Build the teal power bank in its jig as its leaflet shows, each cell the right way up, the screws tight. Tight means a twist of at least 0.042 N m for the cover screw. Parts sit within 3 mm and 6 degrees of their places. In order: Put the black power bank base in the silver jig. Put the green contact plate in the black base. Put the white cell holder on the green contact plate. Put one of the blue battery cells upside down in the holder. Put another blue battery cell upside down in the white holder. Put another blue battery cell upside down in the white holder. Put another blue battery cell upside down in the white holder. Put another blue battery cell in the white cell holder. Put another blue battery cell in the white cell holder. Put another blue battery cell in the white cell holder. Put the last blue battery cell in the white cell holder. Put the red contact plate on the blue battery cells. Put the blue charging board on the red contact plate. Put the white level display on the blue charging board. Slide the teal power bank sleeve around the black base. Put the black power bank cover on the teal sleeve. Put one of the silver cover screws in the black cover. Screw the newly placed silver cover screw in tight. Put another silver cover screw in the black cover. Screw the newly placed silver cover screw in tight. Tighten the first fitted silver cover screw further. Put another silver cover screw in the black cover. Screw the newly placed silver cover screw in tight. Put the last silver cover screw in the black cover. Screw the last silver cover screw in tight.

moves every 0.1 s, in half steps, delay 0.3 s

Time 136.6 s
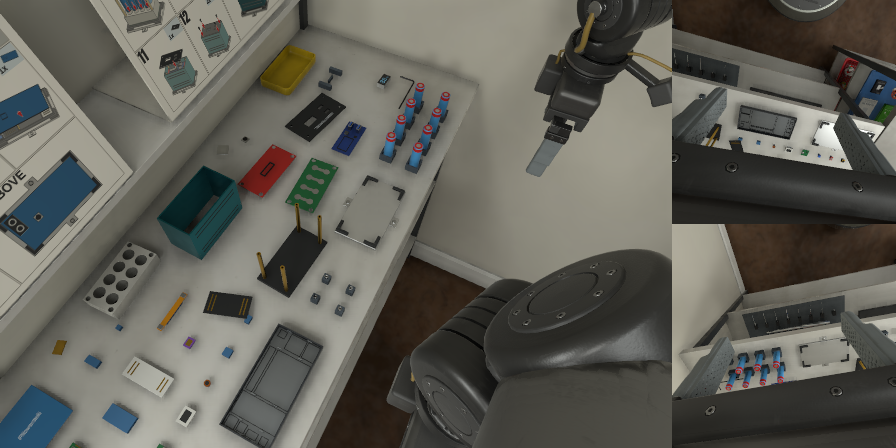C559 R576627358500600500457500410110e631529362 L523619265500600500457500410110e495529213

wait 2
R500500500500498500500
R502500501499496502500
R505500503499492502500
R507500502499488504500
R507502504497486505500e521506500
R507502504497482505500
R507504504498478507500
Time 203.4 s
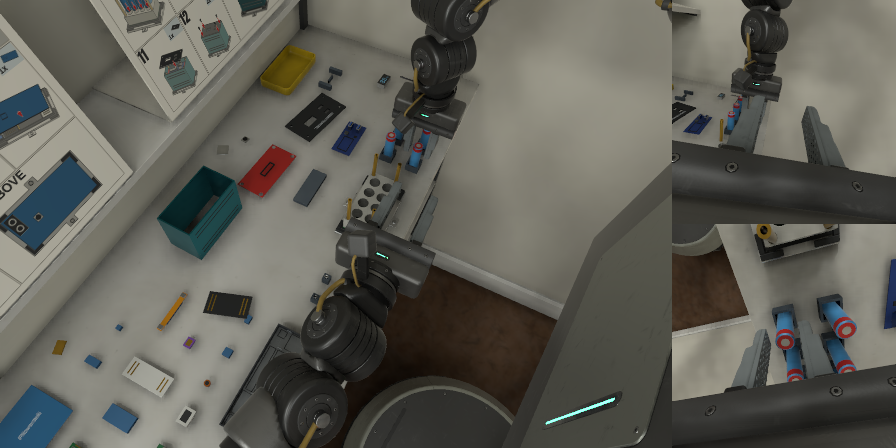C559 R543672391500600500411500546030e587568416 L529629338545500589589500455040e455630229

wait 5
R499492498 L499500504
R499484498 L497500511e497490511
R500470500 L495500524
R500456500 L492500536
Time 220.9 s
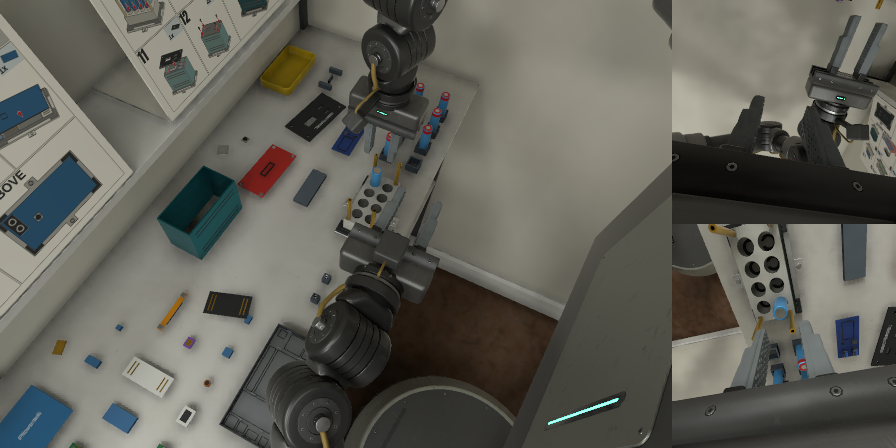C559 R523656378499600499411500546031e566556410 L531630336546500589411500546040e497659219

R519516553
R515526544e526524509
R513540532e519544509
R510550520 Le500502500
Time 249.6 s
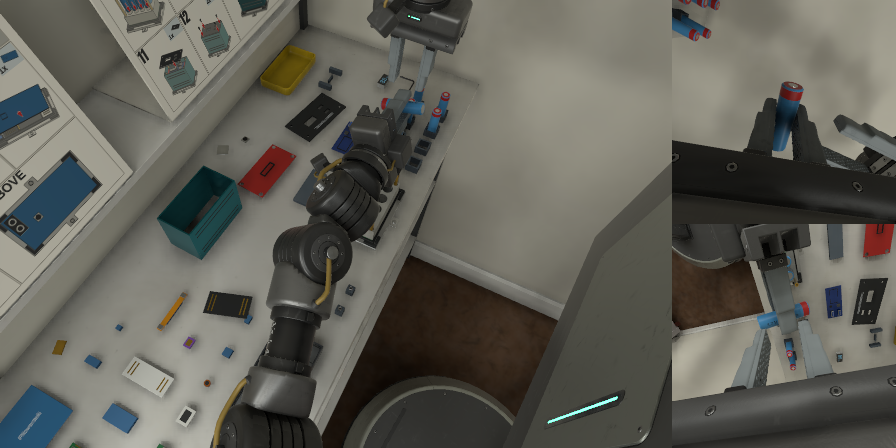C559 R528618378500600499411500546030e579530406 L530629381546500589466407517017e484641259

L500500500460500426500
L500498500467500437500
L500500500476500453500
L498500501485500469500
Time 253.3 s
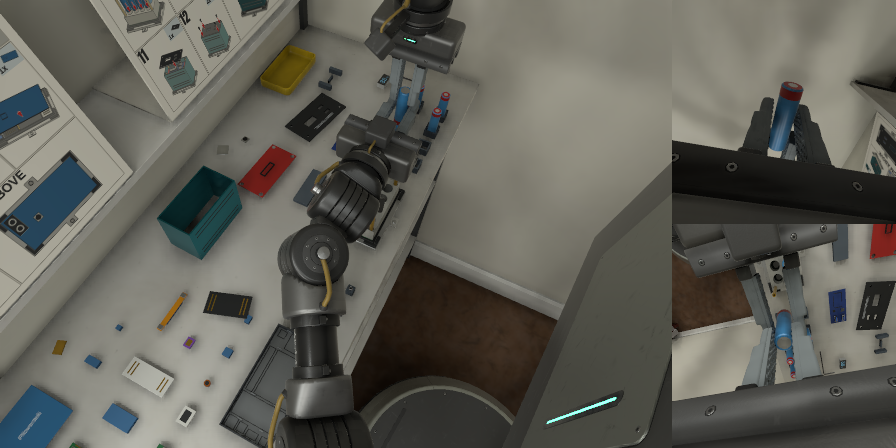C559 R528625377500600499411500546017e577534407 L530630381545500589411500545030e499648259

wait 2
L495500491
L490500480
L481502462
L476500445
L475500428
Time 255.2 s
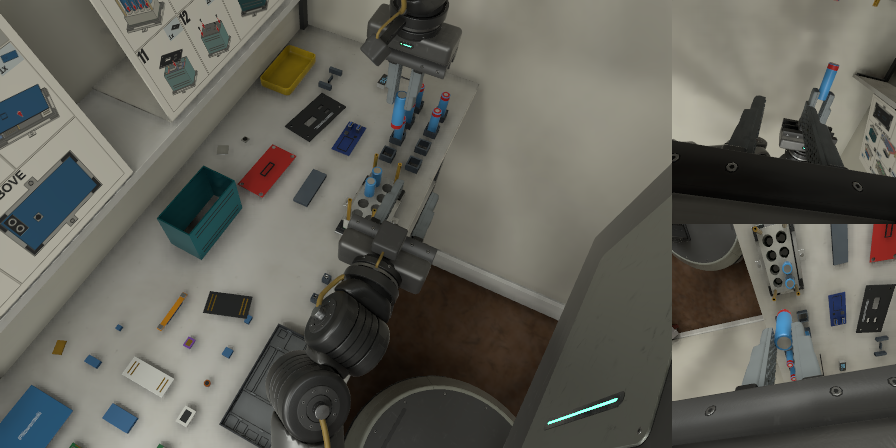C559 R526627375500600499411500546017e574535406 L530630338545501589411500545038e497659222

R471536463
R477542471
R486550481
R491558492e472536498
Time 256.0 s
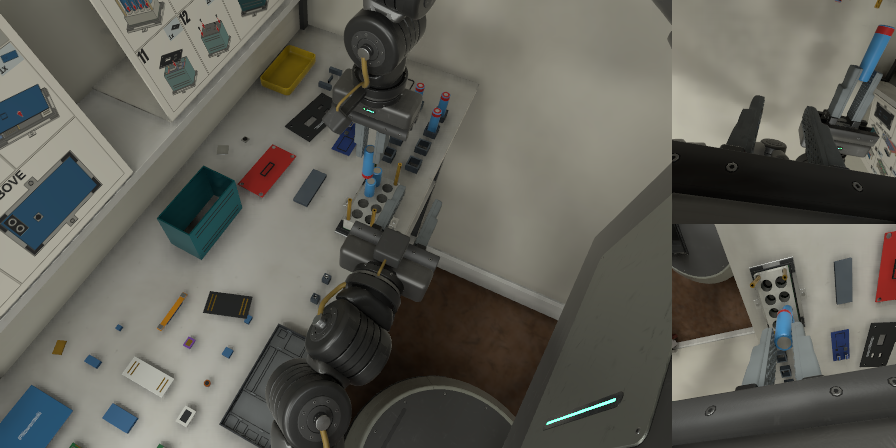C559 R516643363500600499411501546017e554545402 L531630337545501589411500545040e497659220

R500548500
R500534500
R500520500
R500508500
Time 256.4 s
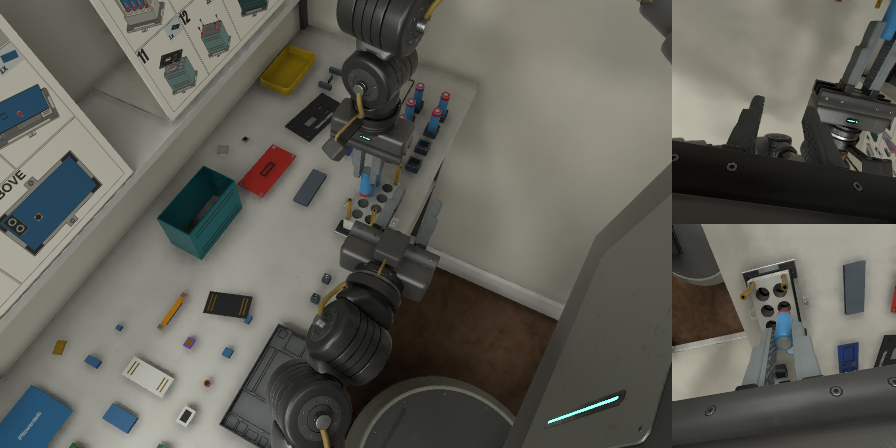C559 R516656363500600499411500546017e551555402 L531630337545501589411500545040e498659220

hold
hold
hold
R502502499
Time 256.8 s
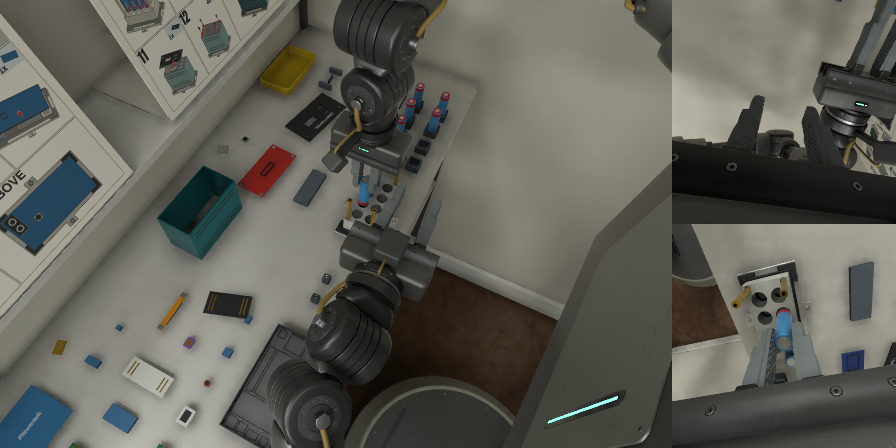C559 R516661363500600499411500546017e550559402 L531630337545501589411500545040e498659220

R502504499
R502504499
R502504499
hold
R500502500
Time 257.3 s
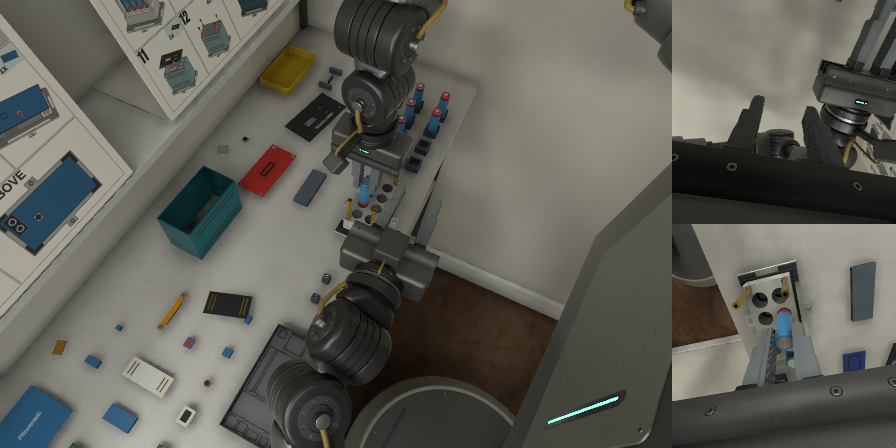C559 R516662363500600499411500546017e550560402 L531630337545501589411500545040e498659220

R500504500
R500506500
R502508499
R502510499
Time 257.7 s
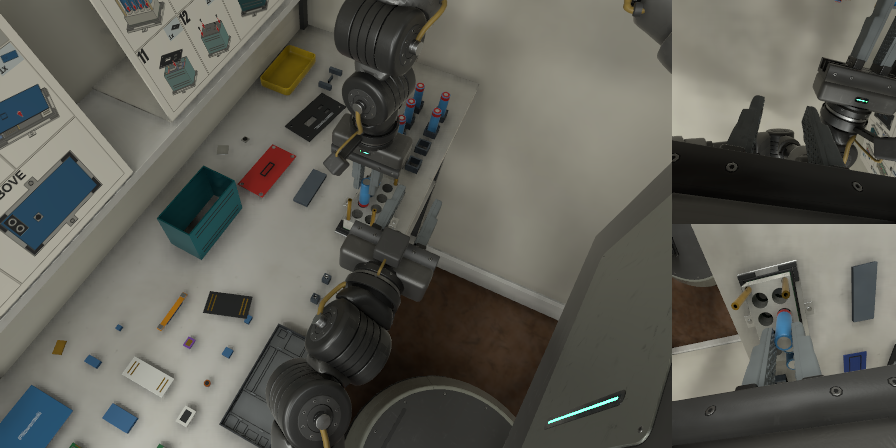C559 R516662363500600499411500546017e550560402 L531630337545501589411500545040e498659220

R502510499
R500510500
R500510500
R500510500
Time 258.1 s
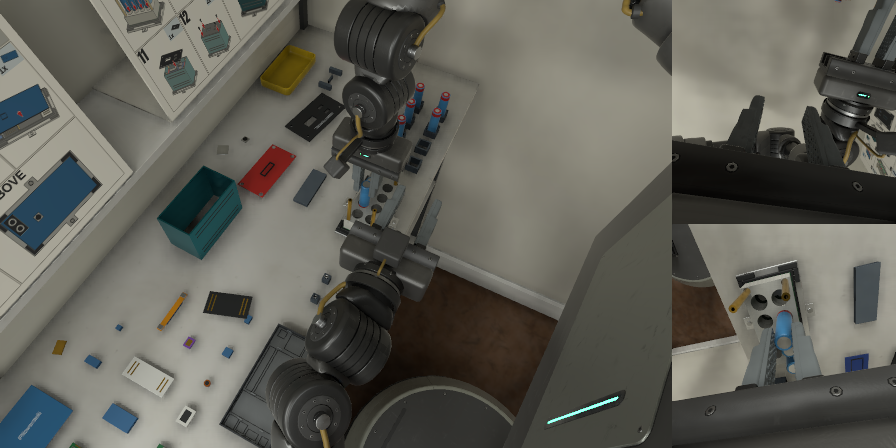C559 R516664363500600499411500546017e550562402 L531630337545501589411500545040e498659220

R500510500
R500512500
R500512500
R500512500
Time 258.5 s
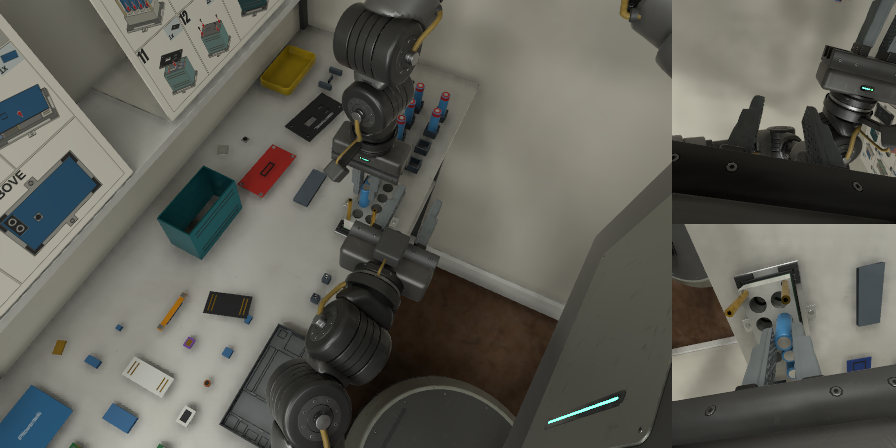C559 R516666363500600499411500546017e550563402 L531630337545501589411500545040e498659220

R500510500
R500508500
R500500500
hold
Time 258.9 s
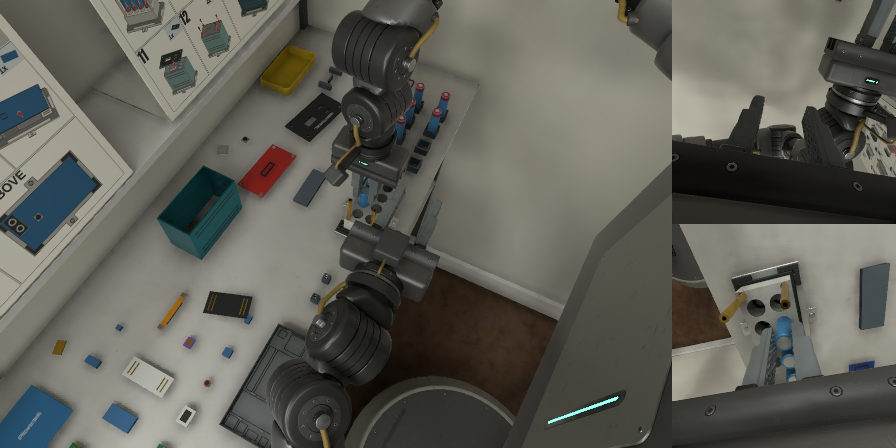C559 R516669363500600499411500546017e549565402 L531630337545501589411500545040e498659220

hold
hold
hold
hold
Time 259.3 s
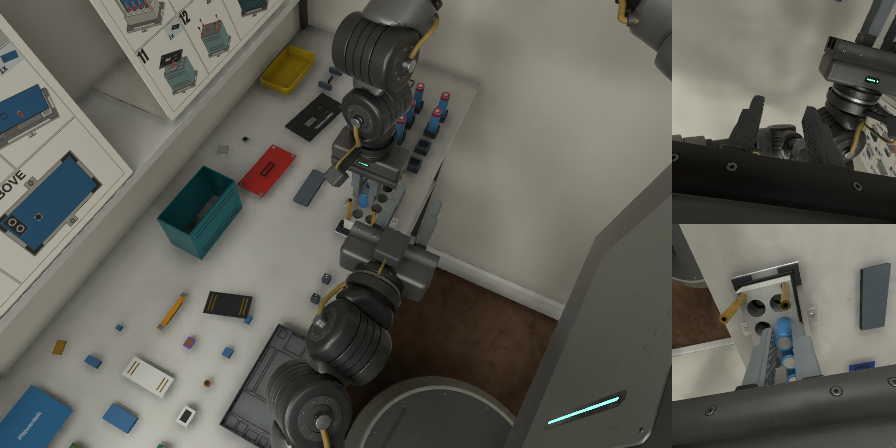C559 R516669363500600499411500546017e549566402 L531630337545501589411500545040e498659220

R500500500500500500514
R500500500500500500510
hold
hold
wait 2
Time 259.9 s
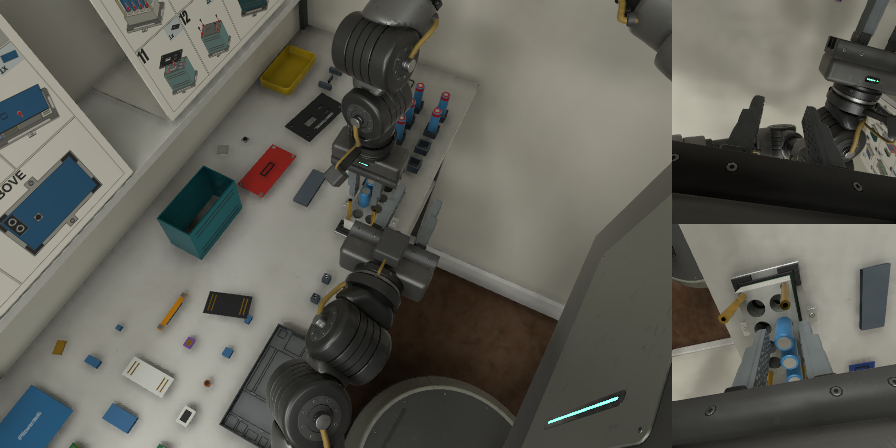C559 R516669363500600499411500546031e549566402 L531630337545501589411500545040e498659220

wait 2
R500494500
R502484499
R502470499
R501458498
R502452501
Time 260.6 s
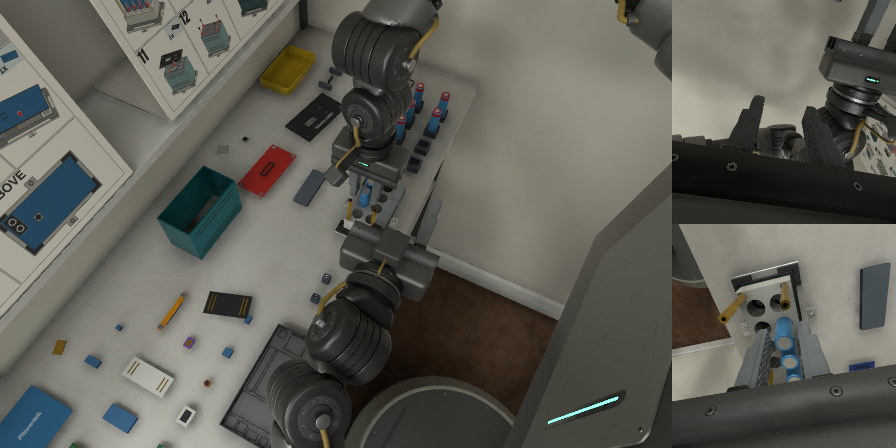C559 R516669363500600499411500546027e549565402 L531630337545501589411500545040e498659220

R504450507
R508462521
R511476532500500500504
R517490545
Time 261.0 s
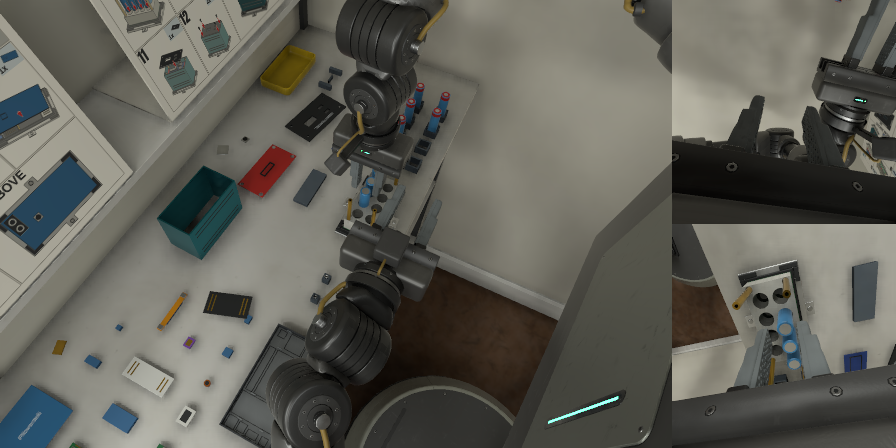C559 R517661363500600499411500546027e551560403 L531630337545501589411500545040e498659220

R522496554
R523500558
R523502558e547496520
R525504557
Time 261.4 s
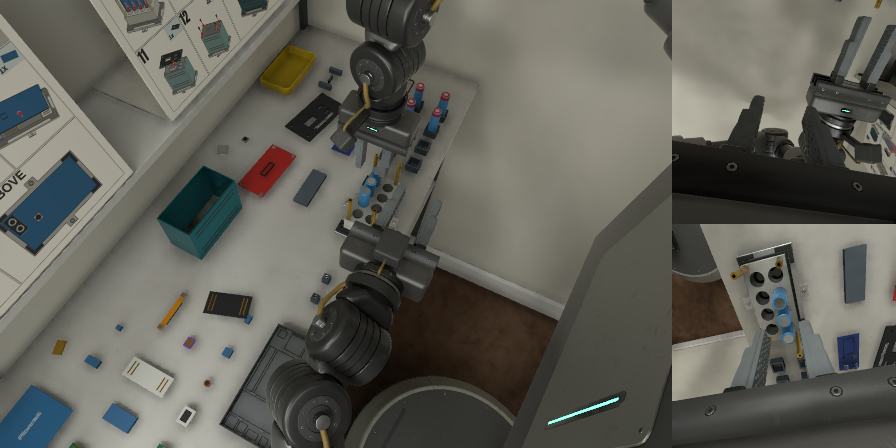C559 R519655369500600499411500546031e558555406 L531630337545501589411500545040e498659220

R524502555
R524502555502500499503
R525502557
R524502555e550514515
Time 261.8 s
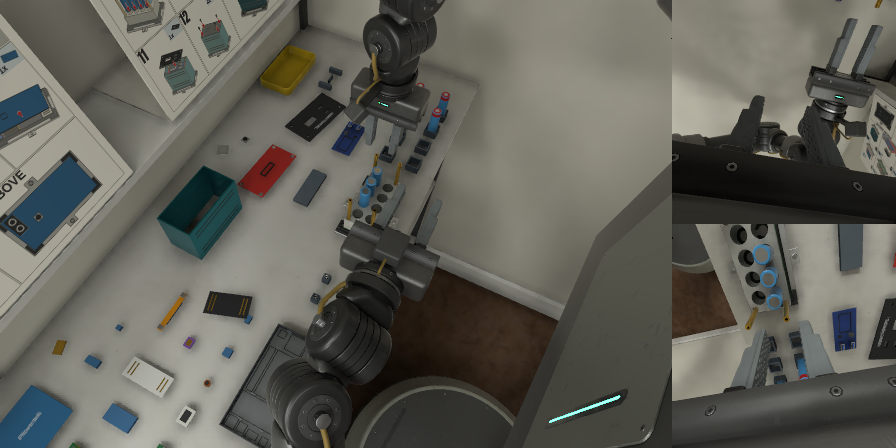C559 R524655382500600499411500546031e568555410 L531630337545501589411500545040e498658220

R524502555500502500497
R524504554
R524506554
R522514548502500499507
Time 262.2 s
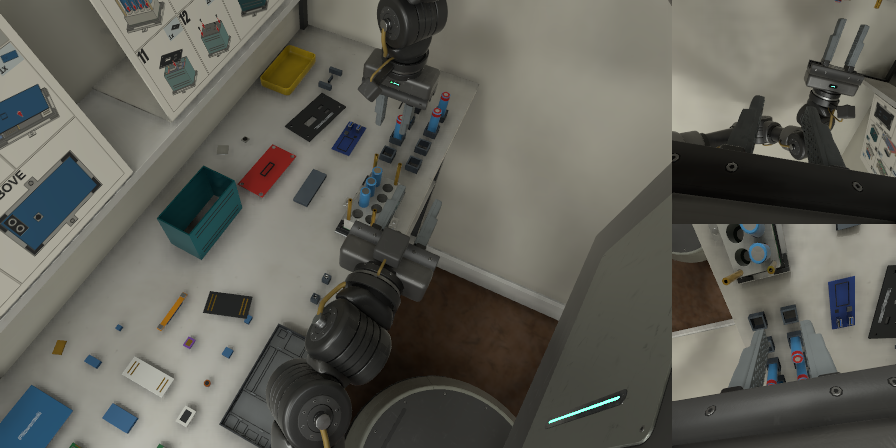C559 R529656393500600500411500546034e578556413 L531630337545501589411500545040e498659220

R518526541
R512540528
R509550518
R505550511
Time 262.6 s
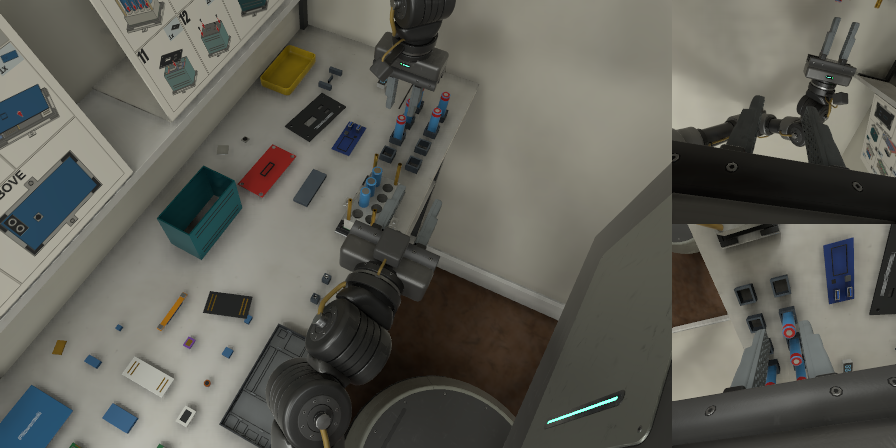C559 R534657404500600500411500546031e586559415 L531630337545501589411500545040e497659220

R502544506
R501532502
R501520498
hold
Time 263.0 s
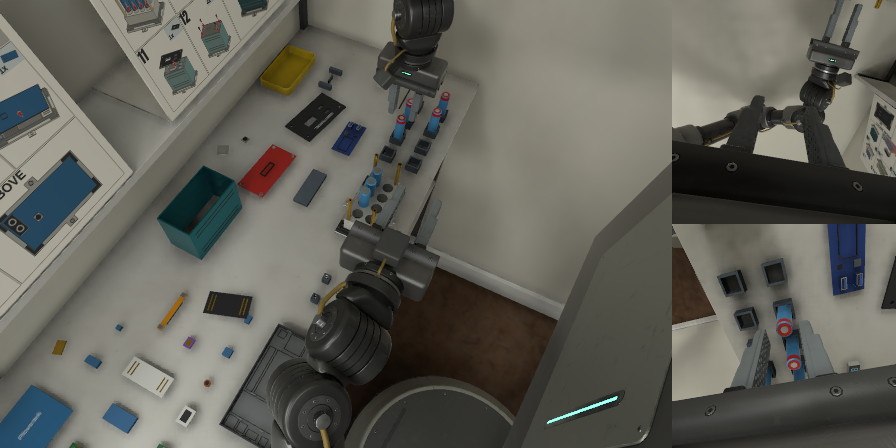C559 R536667409500600500411500546031e586564416 L531630337545501589411500545040e497659220

hold
hold
R500500500500500500478
hold
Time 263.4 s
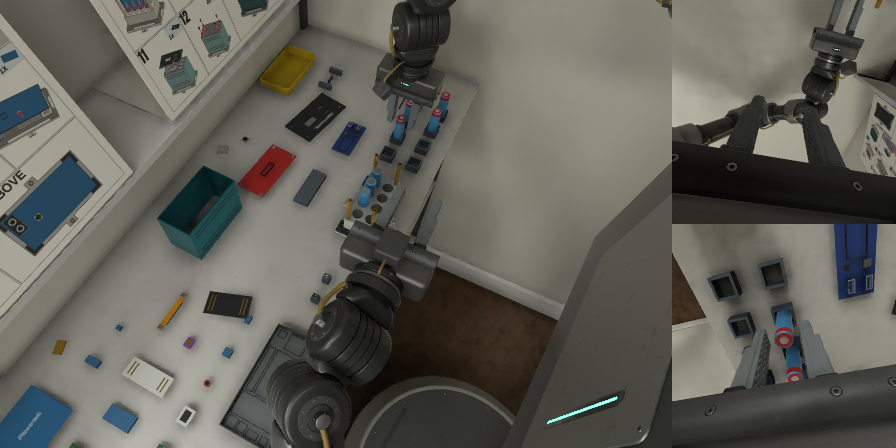C559 R536672409500600500411500546031e586567416 L531630337545501589411500545040e497659220

hold
hold
hold
hold
hold
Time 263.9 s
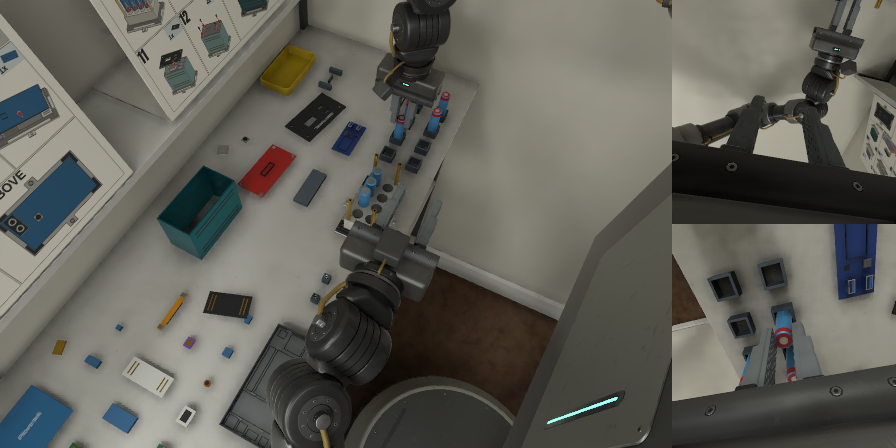C559 R536672409500600500411500546018e586567416 L531630337545501589411500545040e498659220

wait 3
R500492500 L499500504
R500484500 L497500511
R499468498 L492500521
R499456496 L488500531
R500442494 L486498539
R501436489 L486498544
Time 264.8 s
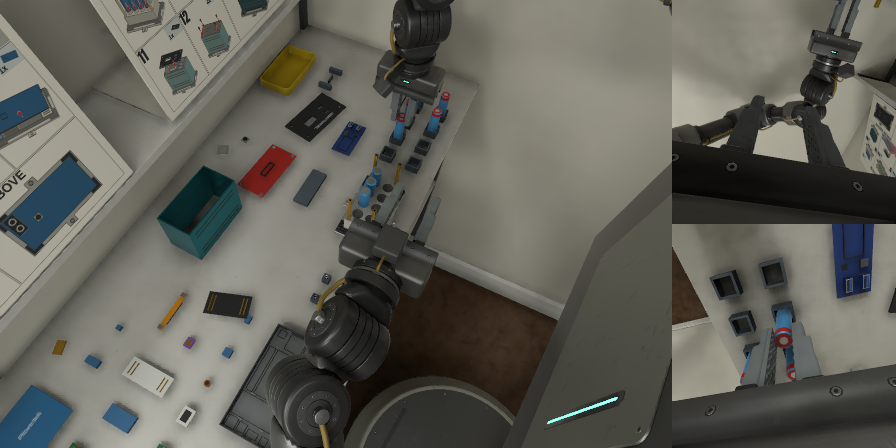C559 R536670409500600500411500546017e586566416 L530630339545501589411500545040e497659221

R502434487 L484500546
R504434484 L484500546
R506434484 L483498549
R503434482e511460495 L483496549
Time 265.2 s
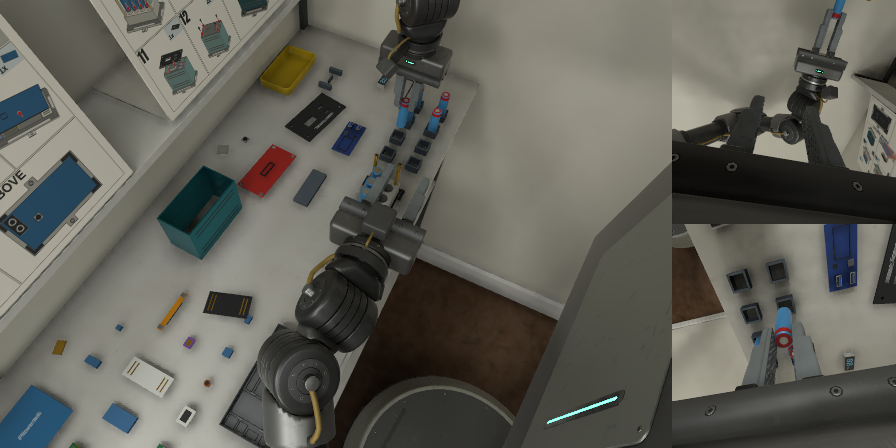C559 R536658407500600501411499546017e589560416 L527630347546500589411500546040e495657228

R500438479 L487498548
R496442472 L490500545
R489446462 L499500546
R485454454e481466491 L504500544
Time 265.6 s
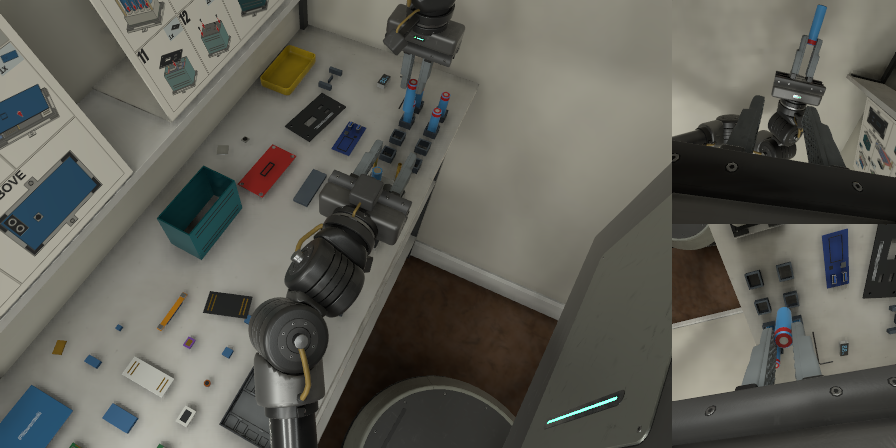C559 R537644404500600501411499546017e592553415 L524629357546500589411500546040e493655237

R483460449e473454487 L513500544
R483464447e470452484 L517502545
R480466443 L523500543
R480470443 L525500543
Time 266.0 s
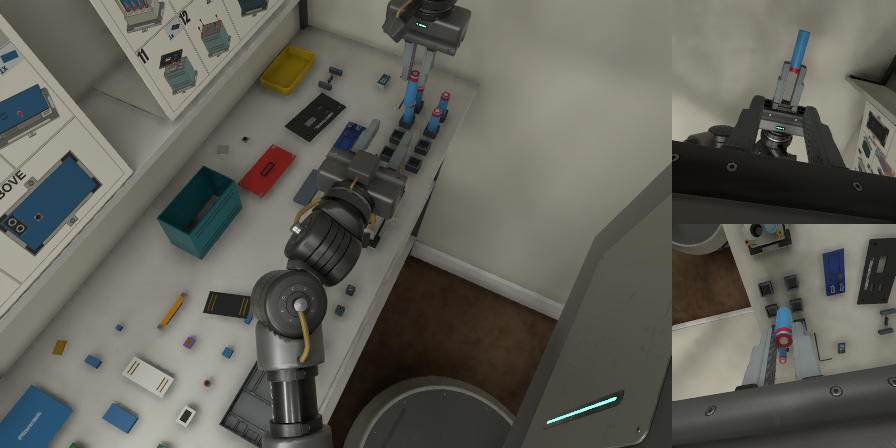C559 R535633396500600501411500546017e590546413 L524630367546500589411500546040e493652246

R481476447 L520498542
R483486455 L516500535
R488492466 L513502523
R491496477 L508500514
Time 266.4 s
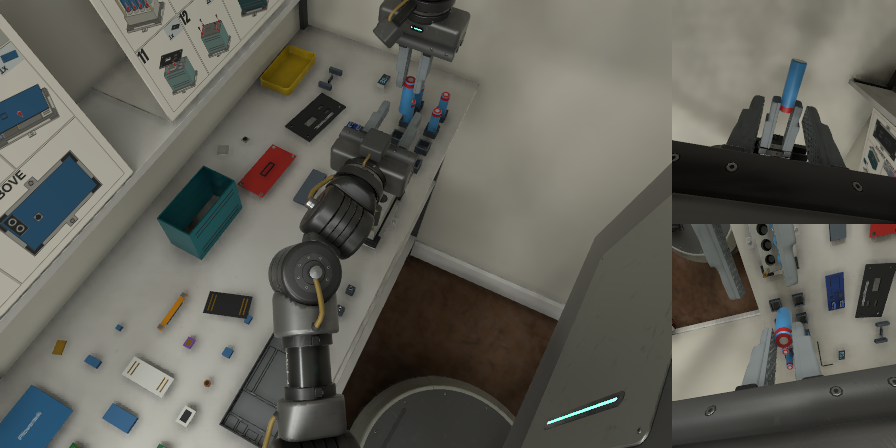C559 R531626384500600501411500546017e583538410 L528630376546500589411500546040e497650254

hold
R499500496
hold
hold
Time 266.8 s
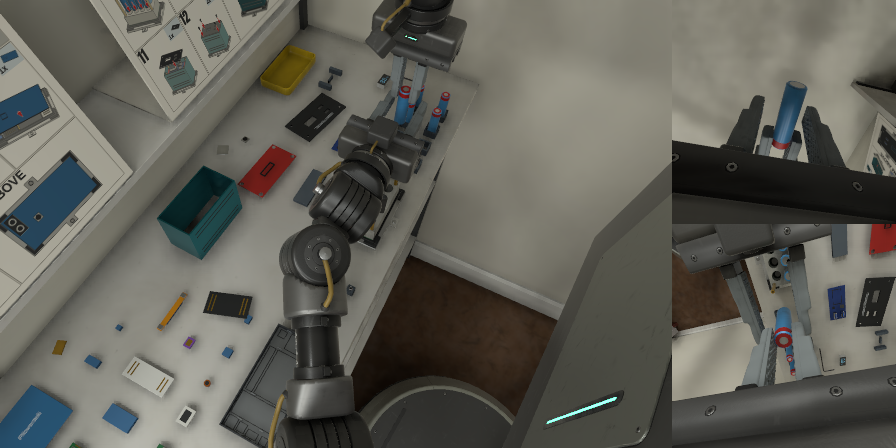C559 R528625378500600500411500546017e577536408 L531630381546500589411500546040e499648259

L496500501500500500488
L494500502500500500469
L494500502
hold
hold
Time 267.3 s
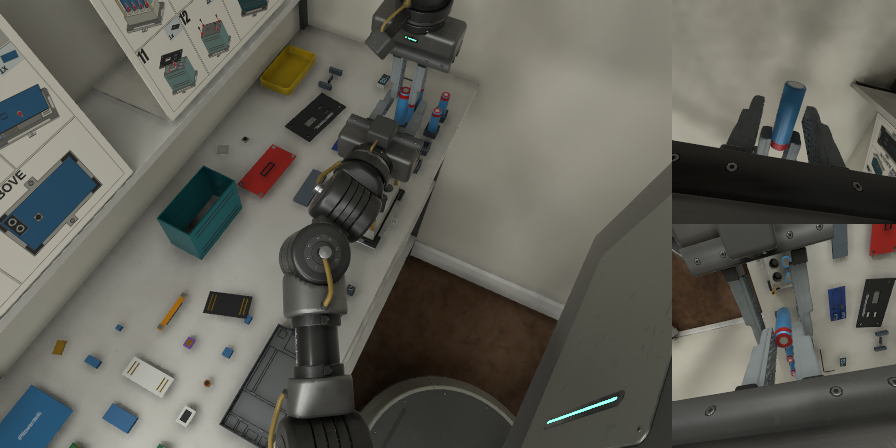C559 R528625378500600500411500546017e577536408 L530630381545501589411500545038e499648260

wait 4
R500500500500500500515
R500500500500500500513
hold
hold
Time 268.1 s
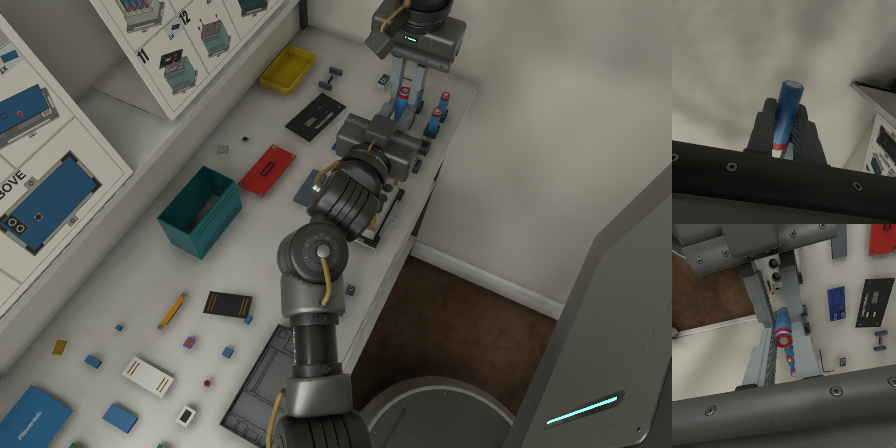C559 R528625378500600500411500546017e577536408 L530630382546501589411500546017e498647260

hold
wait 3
R500490500e503488497
R500480500
R500472500
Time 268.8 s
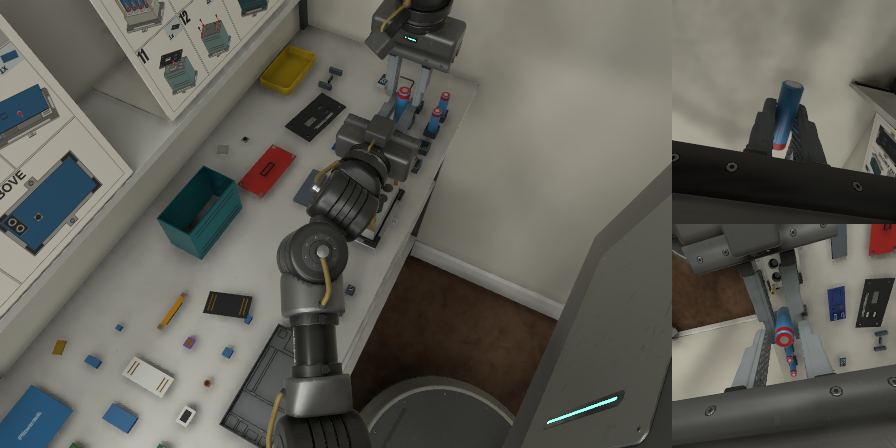C559 R528625378500600500411500546030e577536408 L530630382545501589411500545017e498647260

R500470500 L499500498501500502500
R500474500e509478493 L499500498508500514500
R500480500 L500498500515500529500
L500498500525500551500
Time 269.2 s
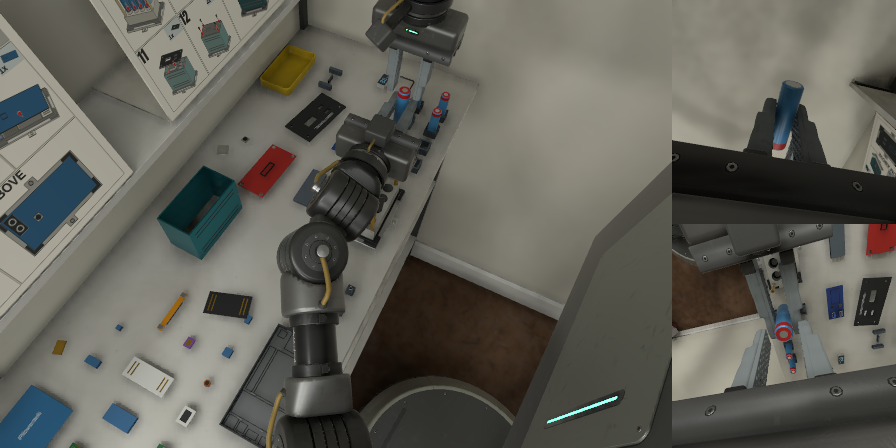C559 R528622378500600500411500546030e578533407 L530630382545501589411500545017e498647260

L500500500536500569500
L500500500542500582500
L499502498546500589500
L500498500550500594500
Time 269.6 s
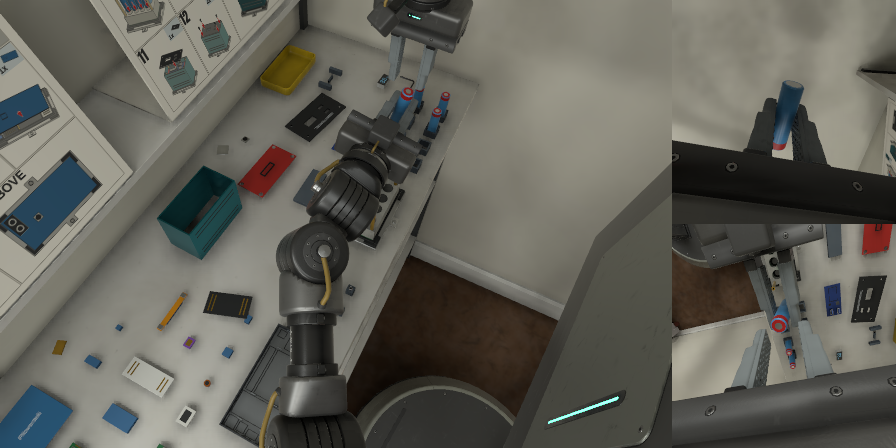C559 R528618378500600500411500546030e579530406 L530630382545501589413477544017e495646259

L500500500551500598500
L502498499551500598500
L499500498551500598500
L499498498552500600500
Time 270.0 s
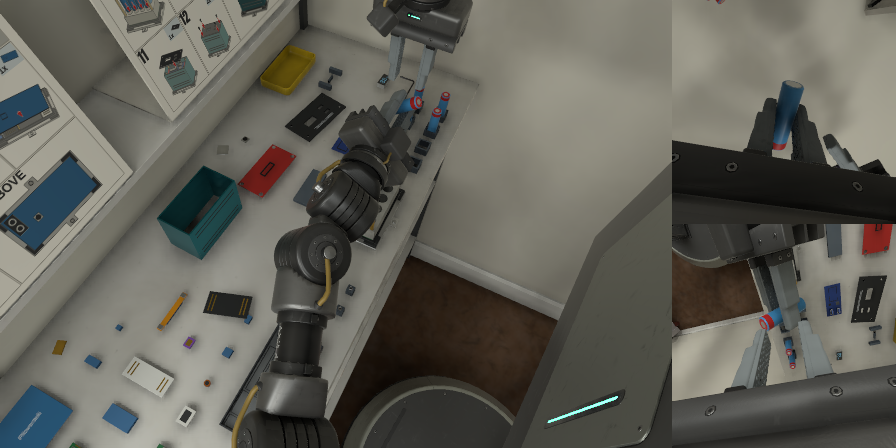C559 R528618378500600500411500546030e579530406 L530630382545500589448419526017e487643259

L499500498551500598500
L500500500551500598500
L500500500551500598500
L500500500547500592500
